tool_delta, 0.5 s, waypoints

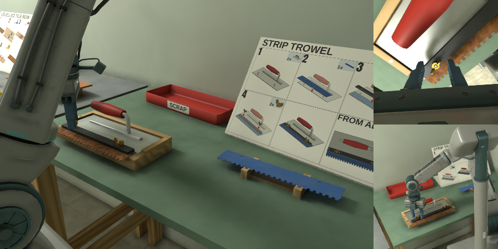R -304 335 786, 0 100 0, 21 0 -98, 42. Base. Camera 396, 1 40 92, 100 -1 0

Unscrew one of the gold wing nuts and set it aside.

R500500502499500519501 B500500500
